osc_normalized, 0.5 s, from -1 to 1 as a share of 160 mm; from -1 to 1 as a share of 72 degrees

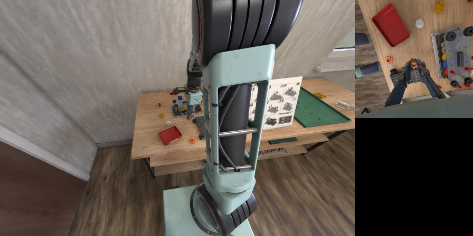R 457 -14 104, 1 0 -100, 99 12 1, 20. Base. Head -8 48. Camera -2 124 604, 66 -9 -74, -14 -99 0

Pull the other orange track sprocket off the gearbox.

[-0.336, 0.040, -0.296, 0.000, 0.000, 0.000, 0.84, 0.000, 0.000, 0.000, 0.000, 0.000]
